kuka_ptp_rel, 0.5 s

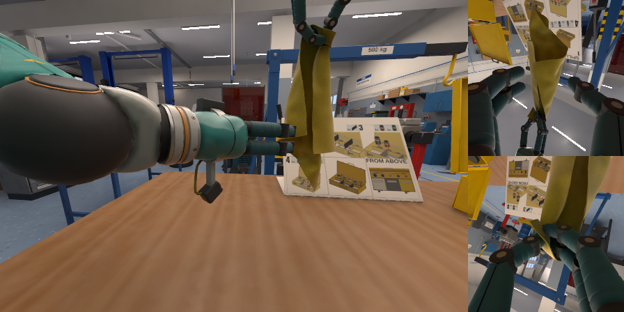R joints 106 18 -43 75 34 -115 -48, 582 6 1266, 73 -22 -64, -2 93 -35, 0, tips 0 -6 146, 12 4 147, -12 4 148. L joints 84 66 -97 142 -24 -71 20, 468 85 1071, 90 -42 -7, 42 91 0, 55, tips 0 37 146, 12 -36 146, -12 -35 146. Torso joints 485. Base. Head 22 12. Camera 195 35 1095, 91 36 -21, 37 -93 0

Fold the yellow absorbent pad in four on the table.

L: GRIP(55.4)
